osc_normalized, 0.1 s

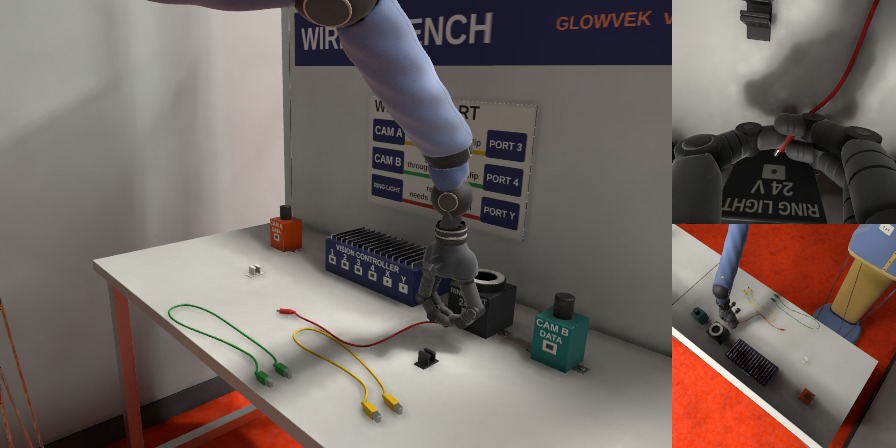R 846 -562 33, 8 0 -100, -5 100 0, 0, tips 0 -10 159, 15 0 158, -15 12 161. Base. Camera 36 -1150 518, 63 73 -28, 76 -65 1

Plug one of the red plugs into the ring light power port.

[-0.066, 0.050, -0.010, -0.001, 0.029, 0.000, 1.00, 0.000, 0.006, -0.006, 0.000, -0.006, -0.006, 0.000, 0.000, 0.000, 0.000, 0.000, 0.000]
